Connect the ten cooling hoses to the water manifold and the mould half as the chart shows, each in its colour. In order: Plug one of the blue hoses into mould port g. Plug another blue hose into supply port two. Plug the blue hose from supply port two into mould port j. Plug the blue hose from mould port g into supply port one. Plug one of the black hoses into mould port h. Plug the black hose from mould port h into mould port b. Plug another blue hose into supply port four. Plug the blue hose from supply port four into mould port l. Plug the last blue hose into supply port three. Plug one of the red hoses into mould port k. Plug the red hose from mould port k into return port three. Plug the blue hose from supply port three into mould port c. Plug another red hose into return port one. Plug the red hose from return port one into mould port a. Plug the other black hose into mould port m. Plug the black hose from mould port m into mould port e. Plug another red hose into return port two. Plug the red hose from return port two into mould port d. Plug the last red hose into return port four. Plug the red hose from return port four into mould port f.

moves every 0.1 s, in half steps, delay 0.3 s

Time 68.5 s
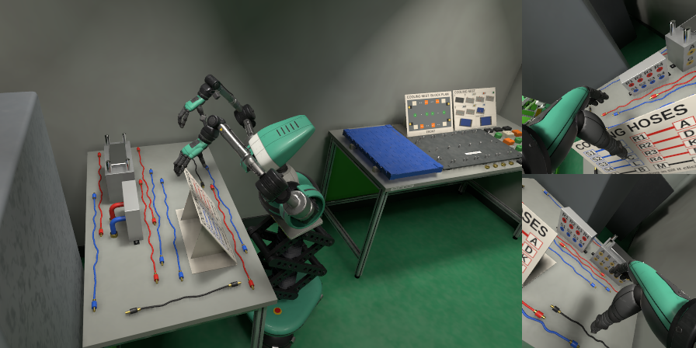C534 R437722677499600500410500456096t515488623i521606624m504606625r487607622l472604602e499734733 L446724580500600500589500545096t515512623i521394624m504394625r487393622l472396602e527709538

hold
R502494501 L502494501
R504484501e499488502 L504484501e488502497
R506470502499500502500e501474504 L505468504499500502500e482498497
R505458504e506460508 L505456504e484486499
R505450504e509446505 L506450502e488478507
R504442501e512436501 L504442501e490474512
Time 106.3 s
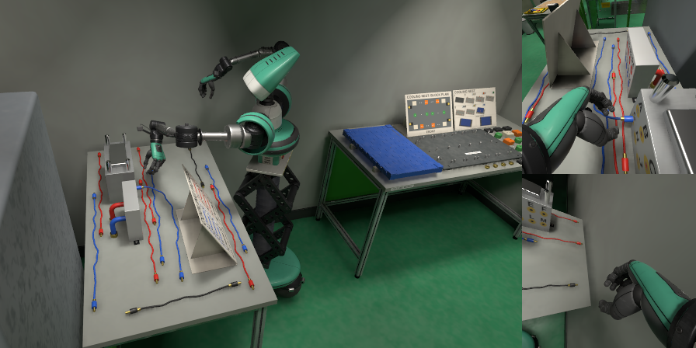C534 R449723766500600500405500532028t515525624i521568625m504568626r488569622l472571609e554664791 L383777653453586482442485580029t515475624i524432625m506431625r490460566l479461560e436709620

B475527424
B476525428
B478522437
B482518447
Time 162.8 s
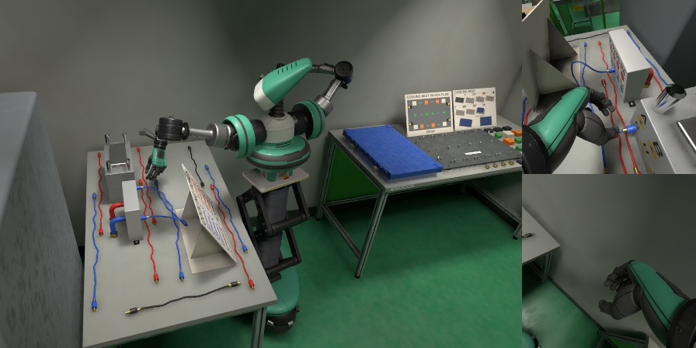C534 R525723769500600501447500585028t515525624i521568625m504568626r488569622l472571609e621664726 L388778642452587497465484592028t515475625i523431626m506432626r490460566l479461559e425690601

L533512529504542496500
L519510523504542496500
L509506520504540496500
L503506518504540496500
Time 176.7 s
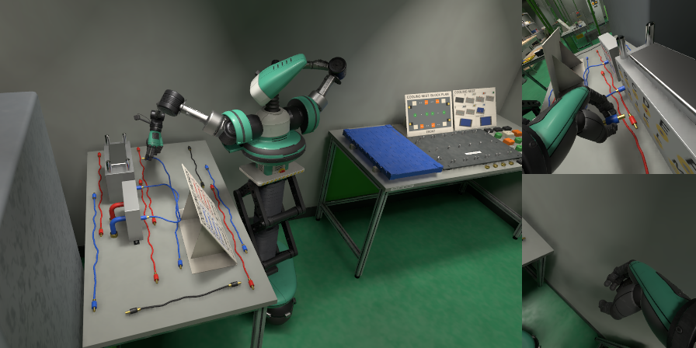C534 R519722781500600501445499584028t515525624i521568625m504568626r488569622l472571609e615664740 L377776678471595485468505594014t515468624i524441626m507439625r489457556l478458551e416686651

hold
L504502492
L507530478500500502500
L513562464498502504500
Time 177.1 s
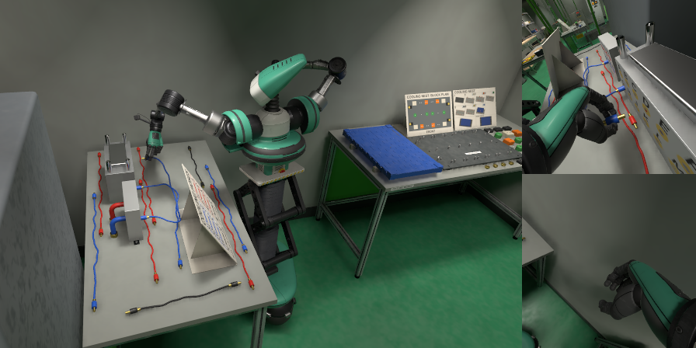C534 R519723782500600500445500584028t515525624i521568625m504568626r488569622l472571609e615664741 L376777679471594484468506594014t515468624i524441626m507439625r489457556l478458551e416686651

L517580458498504504500
L517576458498504504500t503485496i498508497m499507497
L511548472t503483495i498509497m499508497
L506518488500500502500t503482494i498510496m499508496
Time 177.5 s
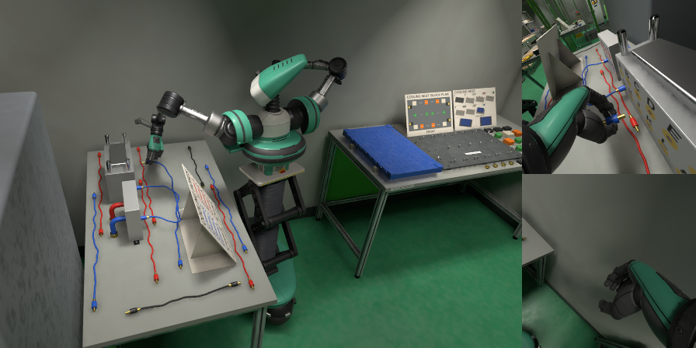C534 R519723782500600501445500584028t515525624i521568625m504568626r488569622l472571609e615664740 L378785673469594484469506595014t515468624i524441626m507439625r489457556l478458551e415689650

hold
L500498500t502487497i498507498m500505498
Lt502487496
hold
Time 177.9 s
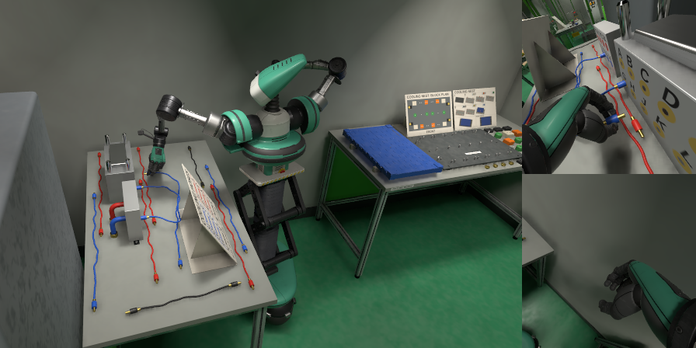C534 R519723782500600501445500584028t515525624i521568625m504568626r488569622l472571609e615664740 L380793669467593484470506595013t516468624i524441625m506440625r489457556l478458551e414691650

Lt501487496i499508497
L500498498
hold
hold
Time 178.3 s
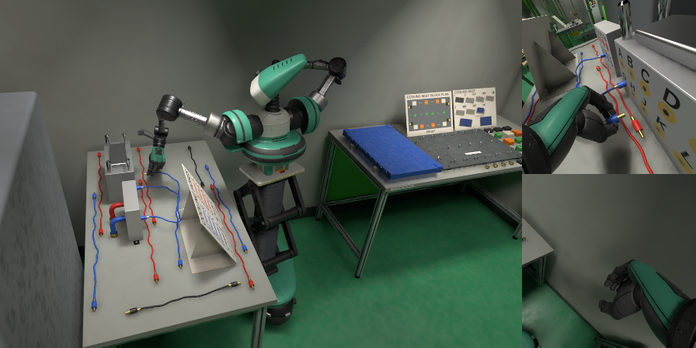C534 R519723782500600500445500584028t515525624i521568625m504568626r488569622l472571609e615664740 L380793669467593484469506595014t516468624i523440626m506440625r489457556l478458551e414691650

hold
L486508496500496500500
L472514491500492500500
L462518487500492500500
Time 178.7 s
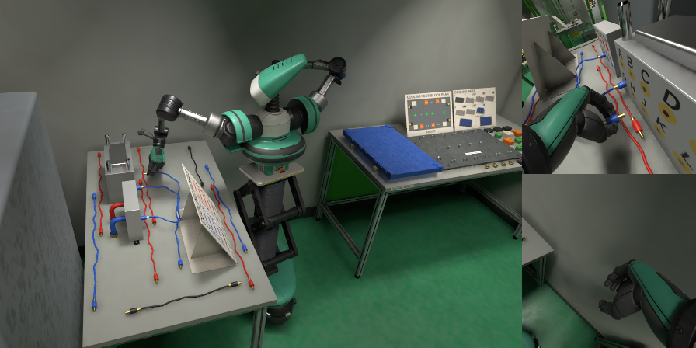C534 R519723782500600500445500584028t515525624i521568625m504568626r488569622l472571609e615664740 L380793668467593484469506595014t516468624i524440626m506440625r489457556l478458551e414691649

L458516485500492500500
L464510487
L476504491
L484500494
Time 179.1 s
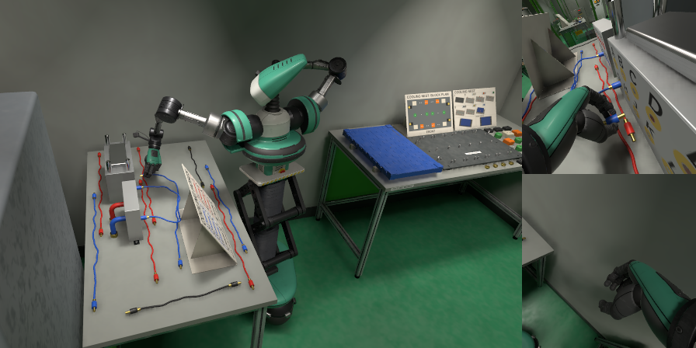C534 R519723782500600501445500584028t515525624i521568625m504568626r488569622l472571609e615664740 L372797666469593482464506593014t516468624i524440626m506440625r489457556l478458551e413696651

L490498496t500487497
L494498498
Lt501485495m500506497
Lt503483494i499509497m500507497
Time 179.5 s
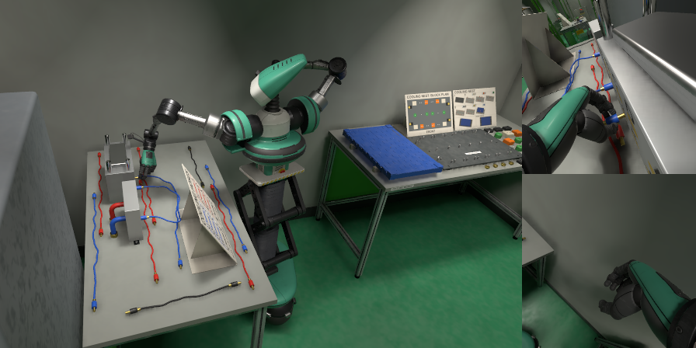C534 R519723782500600501445500584028t515525624i521568625m504568626r488569622l472571609e615664740 L369797665469593482464506593014t515468624i524440625m506440625r489457556l478458551e413697652

Lt503481494i498510497m499508497
L500500500t503482494
L512500504
L528500509
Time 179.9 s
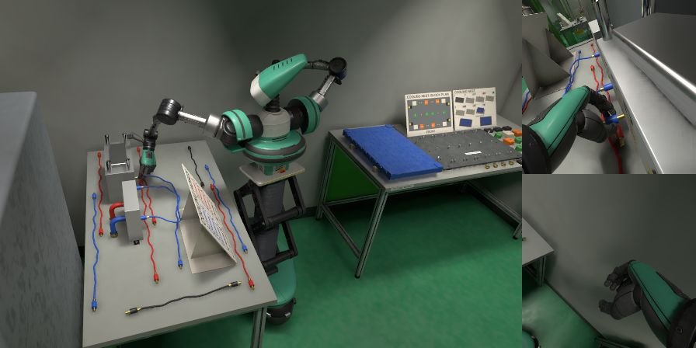C534 R519723782500600500445500584028t515525624i521568625m504568626r488569622l472571609e615664740 L369797665469593482463506593013t514468624i523441626m506439625r489457556l478458551e413697651

L546498517t503488496i499507497m500506497
L557498521
L540498513
L516500506t501487496m500505498
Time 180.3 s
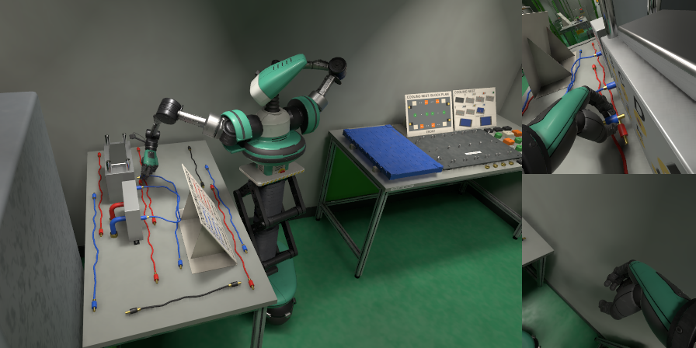C534 R519723782500600501445500584028t515525624i521568625m504568626r488569622l472571609e615664740 L374797667468593482464506593014t515468624i523440626m506439625r489457556l478458551e413696652

hold
hold
hold
hold
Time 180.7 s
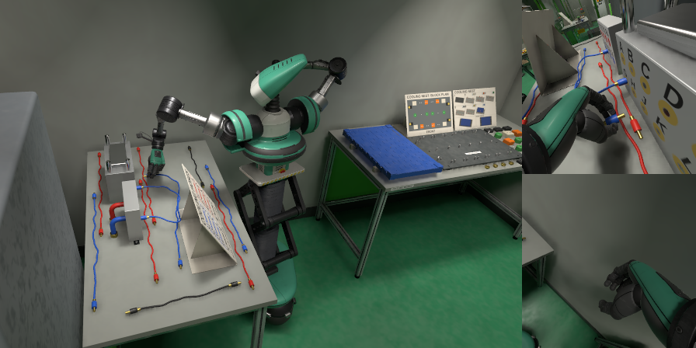C534 R519723782500600500445500584028t515525624i521568625m504568626r488569622l472571609e615664740 L379797668468593482464506593014t515469624i523440625m506440625r489457556l478458551e414694652

L502498500
hold
hold
hold
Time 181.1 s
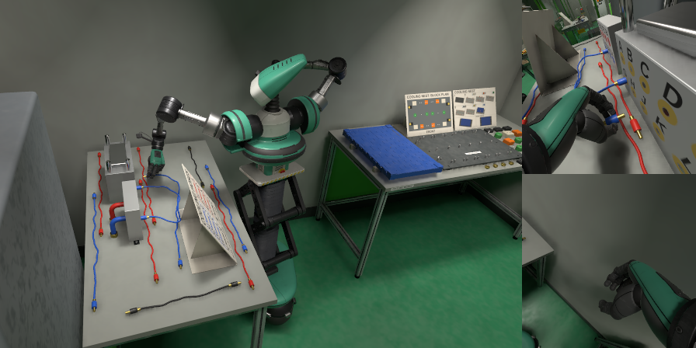C534 R519723782500600500445500584028t515525624i521568625m504568626r488569622l472571609e615664740 L379797668469593482464506593014t515469624i523440625m506440625r489457556l478458551e414694652

L486498494
L472498489
L464498485500500502500
L462498485
L468498489
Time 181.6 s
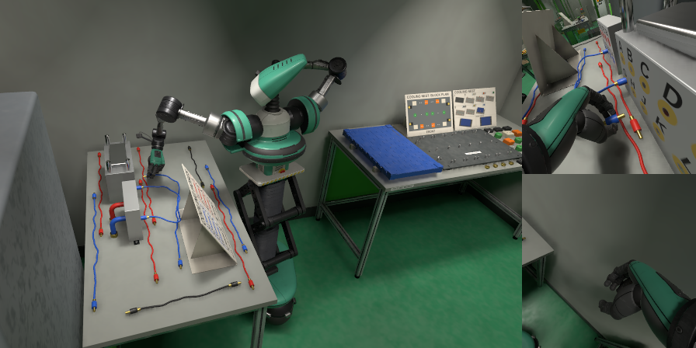C534 R519723782500600500445500584028t515525624i521568625m504568626r488569622l472571609e615664740 L377797668469593482464506593014t515469624i523440625m506440625r489457556l478458551e413695652

L476500491
L486500494
L490498496
hold
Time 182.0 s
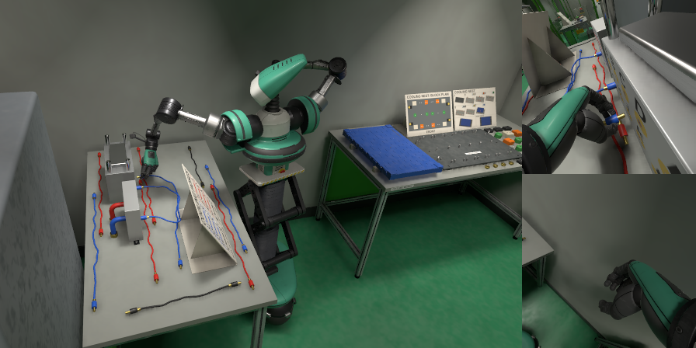C534 R519723782500600501445500584028t515525624i521568625m504568626r488569622l472571609e615664740 L370797665468593482463505593014t515469624i523440625m506440625r489457556l478458551e413696652

Lt502485496i499508498
Lt502483495m500507498
Lt502482494i499510497m500508497
Lt503482494
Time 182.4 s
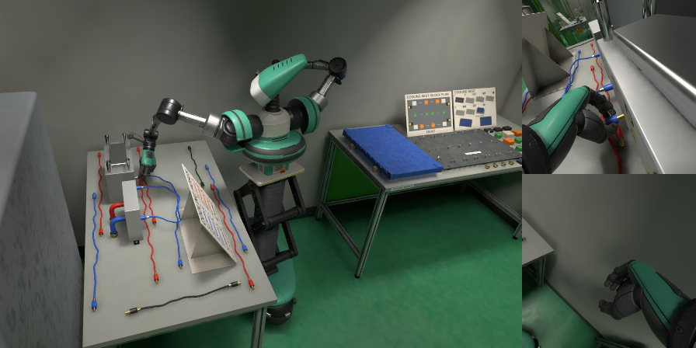C534 R519723782500600500445500584028t515525624i521568625m504568626r488569622l472571609e615664740 L369797665468593482464506593014t514468624i523440625m506440625r489457556l478458551e413697652

L500500500
L512500506
L526500511e500498494
L546500517t502488497i499507498m499506498e502492496
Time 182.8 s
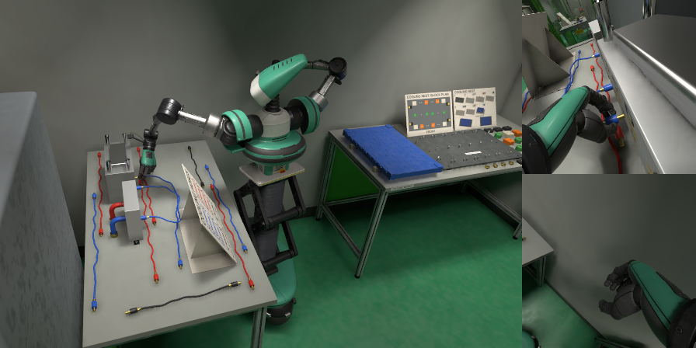C534 R519723782500600500445500584028t515525624i521568625m504568626r488569622l472571609e615664740 L369797665468593482463506593013t514468624i524441626m506439625r489457556l478458551e413697651

L554498517
L538498511
Lt502486495i498507497m500506497
Lt502487496
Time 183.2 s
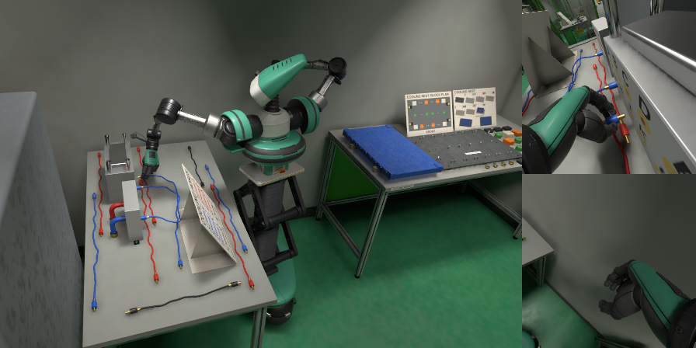C534 R519723782500600500445500584028t515525624i521568625m504568626r488569622l472571609e615664740 L375797667468593482464505593014t515468624i524441626m506439625r489457556l478458551e413695651

Lm500505498
Li499507498
hold
L500498500498502504500
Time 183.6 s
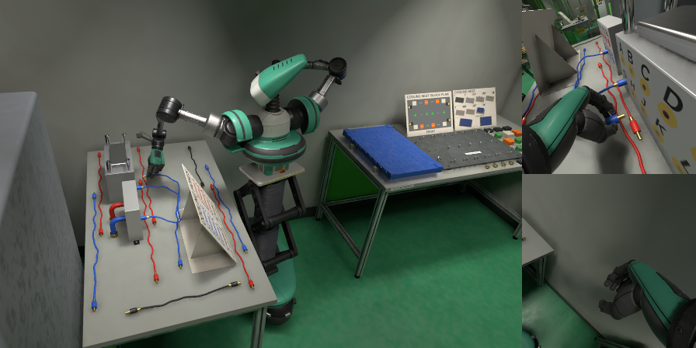C534 R519723782500600500445500584028t515525624i521568625m504568626r488569622l472571609e615664740 L379797668468593482464505593014t515469624i523441625m506440625r489457556l478458551e413694651

L496498498494506512500
L492498494490512520500
L490498492489514526500
L490496492489516530500e504494518
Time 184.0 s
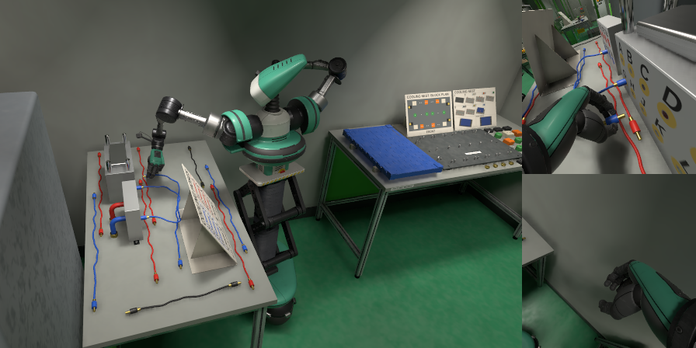C534 R519723782500600501445500584028t515525624i521568625m504568626r488569622l472571609e615664740 L378797668466592481464505593014t515469624i524440626m506440625r489457556l478458551e414694652

L490496490489516532500e500504510
L490498488491516532500e498510508
L490500490491518532500e498514512
L486498490493516528500e498512506
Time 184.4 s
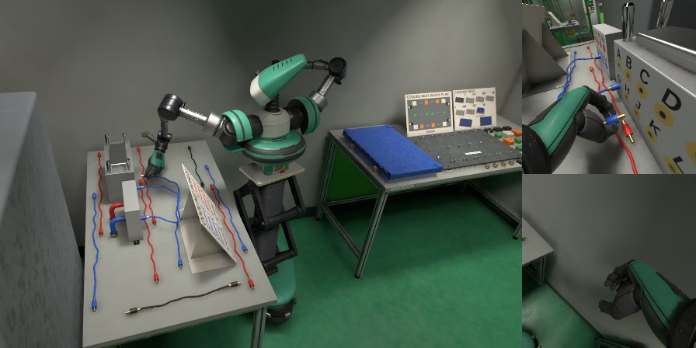C534 R519723782500600500445500584028t515525624i521568625m504568626r488569622l472571609e615664740 L375796666447582480473506596014t515469624i524440626m506440625r489457556l478458551e414694656

L482498490495512522500e496516500
L482498490496506514500
L488498492
L494500496
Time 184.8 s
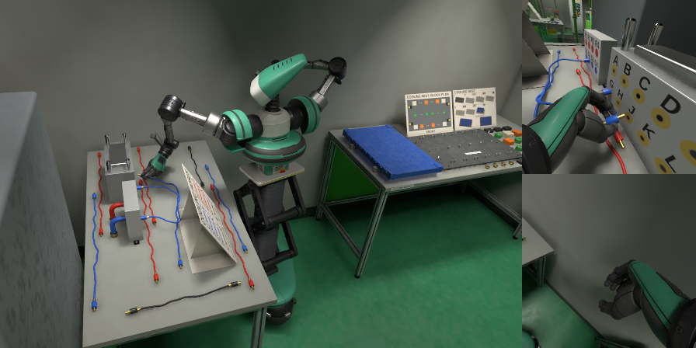C534 R519723782500600500445500584028t515525624i521568625m504568626r488569622l472571609e615664740 L371795664427567483484507598014t515469624i524440626m506440625r489457556l478458551e414696657

L498500498
Lt502486496m500506497
Lt502484495i499508497m500507496
Lt502485496m499506497
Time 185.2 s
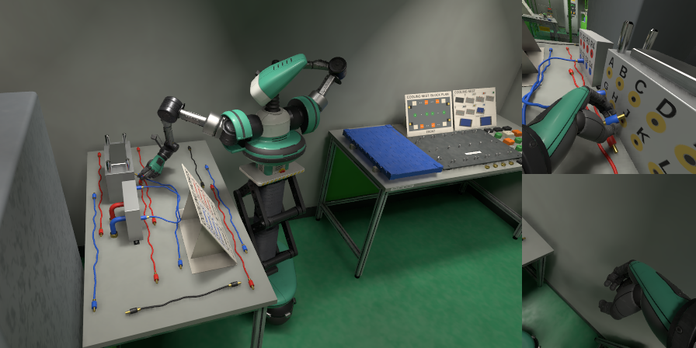C534 R519723782500600501445500584028t515525624i521568625m504568626r488569622l472571609e615664740 L370795663425565483484507599014t515469624i524441626m506439625r489457556l478458551e414697657

L502500500t503483495i498508497m499507497
L510500504t503481494i498509497m499508497
L516500508502496494500t503484495i498508498m500507497
L518500510506490482500t502487496i499507498m500505498
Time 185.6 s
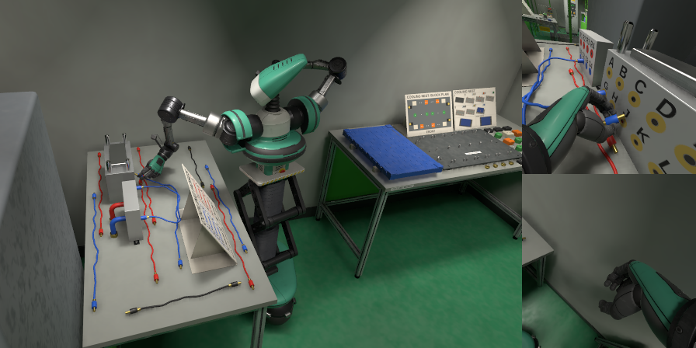C534 R519723782500600500445500584028t515525624i521568625m504568626r488569622l472571609e615664740 L370795663425565483484508598014t514469624i524441625m506440625r489457556l478458551e414697657

L516500512507486474500
L514500512509486470500
L512500508509486470500
L510500508509484470500
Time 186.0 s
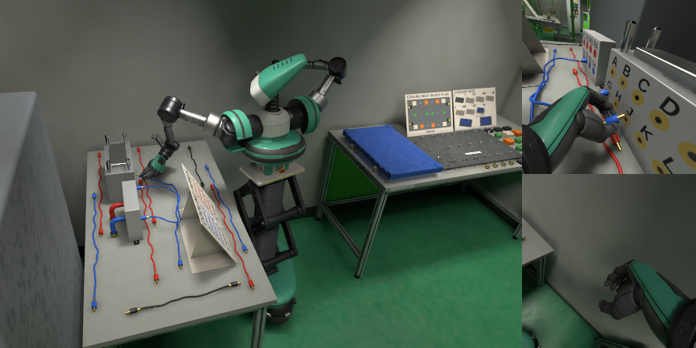C534 R519723782500600500445500584028t515525624i521568625m504568626r488569622l472571609e615664740 L373795665432571481480507598014t515468624i524440626m506439625r489457556l478458551e414696655

L510500508509484472500
L510502510511486472500
L508502506509488474500
L506500504508490480500
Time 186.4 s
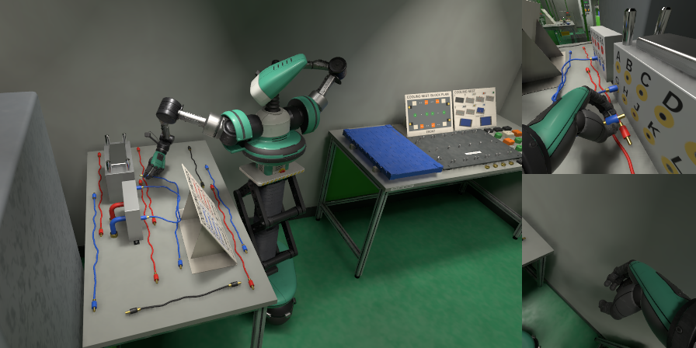C534 R519723782500600501445500584028t515525624i521568625m504568626r488569622l472571609e615664740 L376796666450584480471506596014t515468624i524440626m506439625r489457556l478458551e413696651

L504500502506494488500
hold
hold
hold
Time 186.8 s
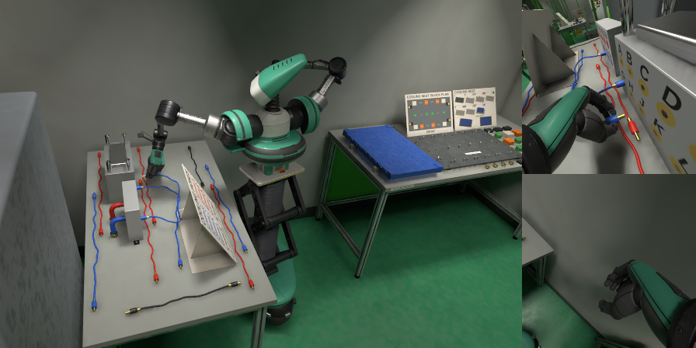C534 R519723782500600500445500584028t515525624i521568625m504568626r488569622l472571609e615664740 L378797668467592481464506593014t515468624i524440626m506439625r489457556l478458551e412697648

L488500494498500506500
L476502491494500512500
L468502489494502512500
L466502489496502510500
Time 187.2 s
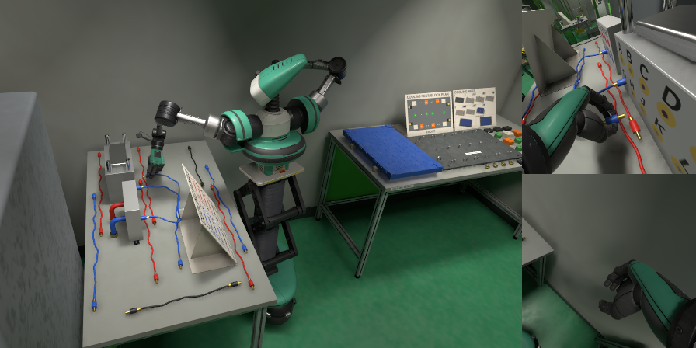C534 R519723782500600500445500584028t515525624i521568625m504568626r488569622l472571609e615664740 L378797668467593482464505593014t515468624i524440626m506439625r489457556l478458551e412697648

L470500489
L478500493
L486498494500500502500
L492498496
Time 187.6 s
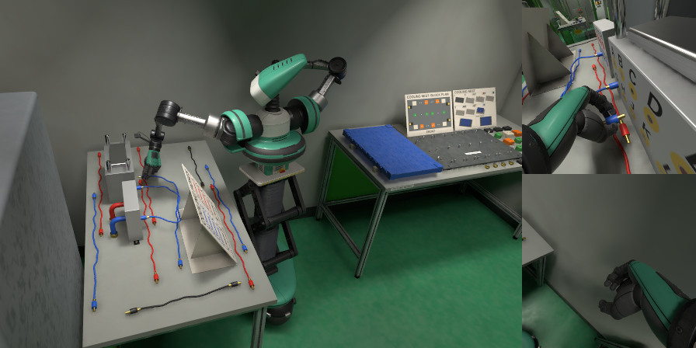C534 R519723782500600500445500584028t515525624i521568625m504568626r488569622l472571609e615664740 L371797666460589480464505593014t515468624i524440626m506439625r489457556l478458551e412699650

L496498498
hold
hold
L494500498500496500500t502485495i499508497m499506497
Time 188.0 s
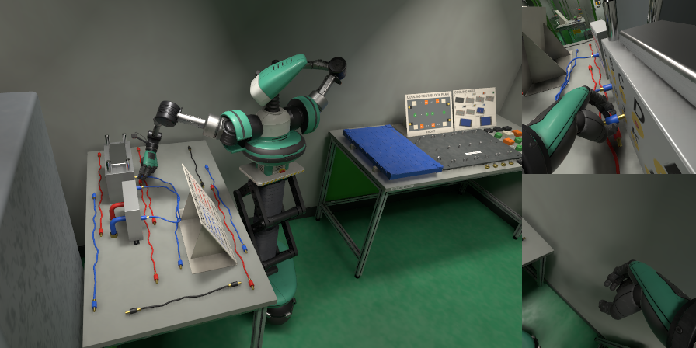C534 R519723782500600501445500584028t515525624i521568625m504568626r488569622l472571609e615664740 L369797665459589480464505593014t515468624i524441626m506439625r489457556l478458551e412699650

L490500496500490500500t503483495i498509497m499507497
L486500496500490500500t503481493i498510496m500508496
L486500496500494500500t505478493i498511496m500510496
L488500496500500500500t506476491i498512495m500511495
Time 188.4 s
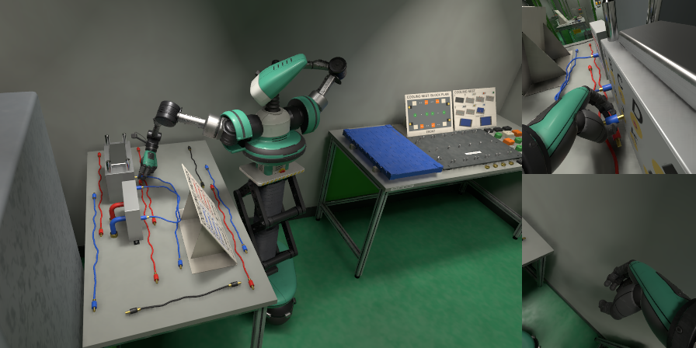C534 R519723782500600501445500584028t515525624i521568625m504568626r488569622l472571609e615664740 L368797665460589479463505593014t514468624i524441625m506439625r489457556l478458551e412700650

Lt507475491m499512495
hold
hold
hold
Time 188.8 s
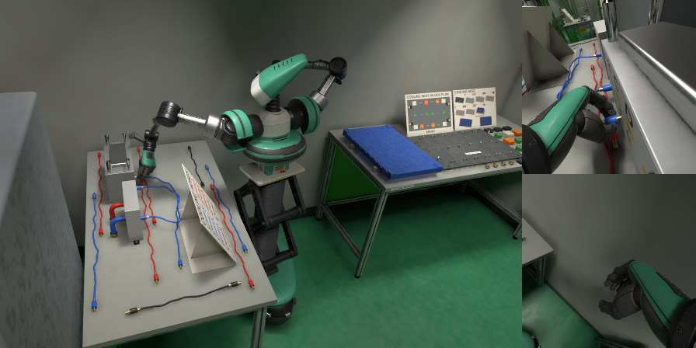C534 R519723782500600500445500584028t515525624i521568625m504568626r488569622l472571609e615664740 L367797664461589477460505591013t513468624i523441625m507439625r489457556l478458551e412700651

L498502498t503487496i499506498m500506498
L502502500t499500500i500501500m500501500
L506502502504492504500t500501500i500499500m500499500
L510502504508484506500t500501500i500498500m500498500
L518504506510474508500t500501500i500498500m500498500e498508484
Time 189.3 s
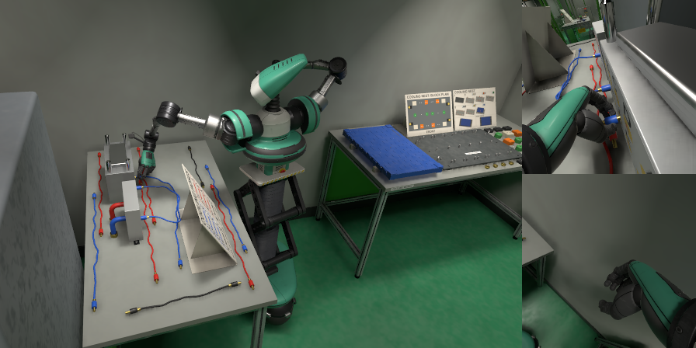C534 R519723782500600500445500584028t515525624i521568625m504568626r488569622l472571609e615664740 L367797664461589478460505591014t513468624i523441625m506439625r489457556l478458551e412700651

L522502505512468510500t500502500i500497500m500497500e498506482
L522502505512464512500t500503500i500497500
L520500508512464512500t500503500
L518502506508470510500t500501500i500498500r500501501l500501501
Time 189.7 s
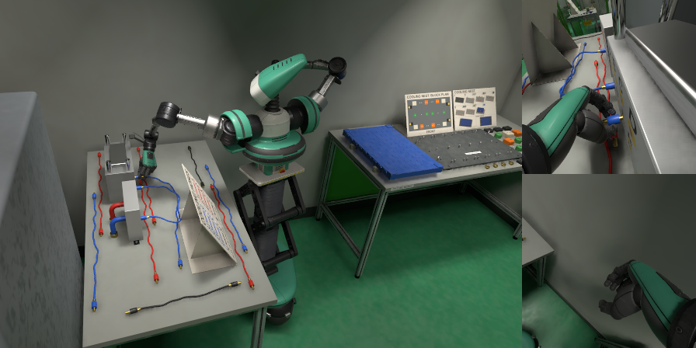C534 R519723782500600500445500584028t515525624i521568625m504568626r488569622l472571609e615664740 L369798665460589477448498585019t513471624i523439625m506437625r489457556l478458551e412701648

L512502504506480508500t501500500i500498500r500500503l500500503
L506500502504490504500t502499500m500499500r500501504l500501504
L502500500502496502500r501503505l501502506
Lr500502506l501502503
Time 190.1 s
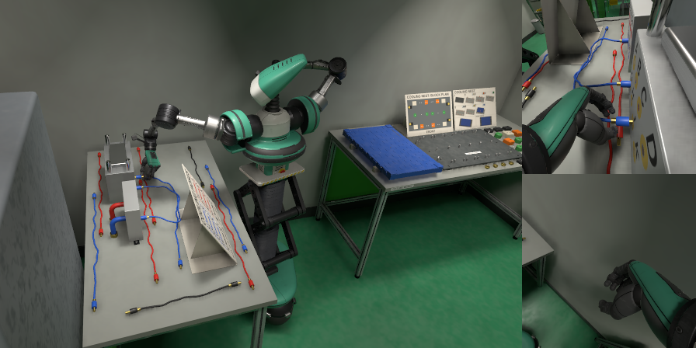C534 R519723782500600501445500584028t515525624i521568625m504568626r488569622l472571609e615664740 L373798666458587474430488571024t513474624i523436625m506434625r490457556l478458552e412701646

Lr500500503l501500502
Lt500496500i501503500m500503500r500500504l501501503
Lt500494500i501505500m500505500
Li500505500m500505500
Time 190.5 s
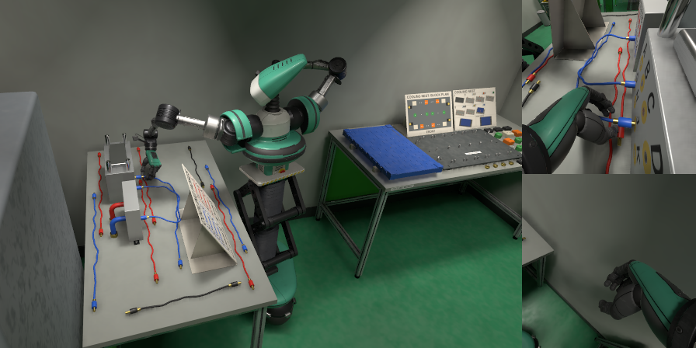C534 R519723782500600500445500584028t515525624i521568625m504568626r488569622l472571609e615664740 L374798666458587474428485568024t515473624i523434625m506434625r490460563l478460557e412701646

Lt500497500i500505500m500506500
Lt500501500i500505500m500506500
Li500505500m500506500
Li500506500m500507500
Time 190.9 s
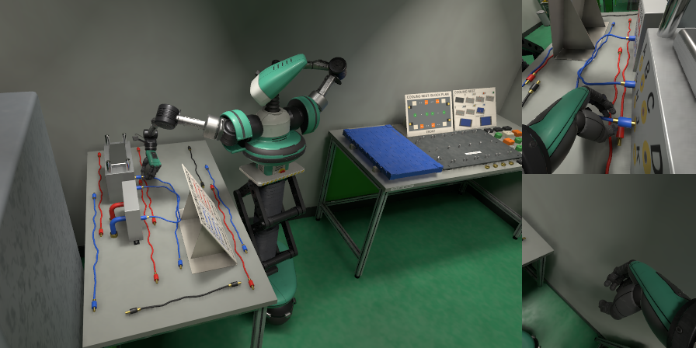C534 R519723782500600500445500584028t515525624i521568625m504568626r488569622l472571609e615664740 L374798666458587474429485568015t515468625i524439625m506438626r490460566l479461560e412701646

Li500506500m500507499
Li500506500m500508499
Li500506499m500508499
Li499505499m500508499
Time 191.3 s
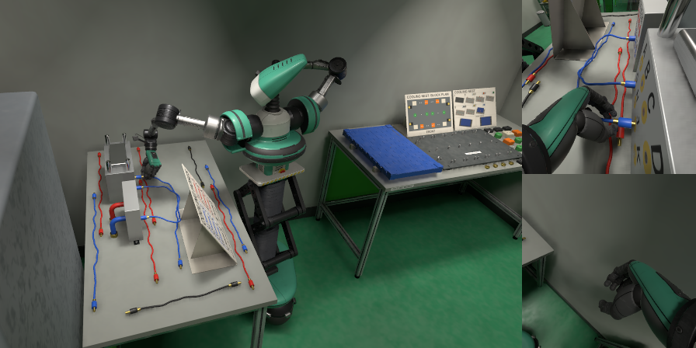C534 R519723782500600500445500584028t515525624i521568625m504568626r488569622l472571609e615664740 L374798666458587474429486568011t514471625i524446626m507444627r490460566l479461560e412701646

Lt501491498m499504497r500500499l500500499
Lt502485497i498505498m499506496r500500497l500500498
Lt502480495i498506498m498508495l501500497
L500500500t502486497i499504499m499507497r500500497
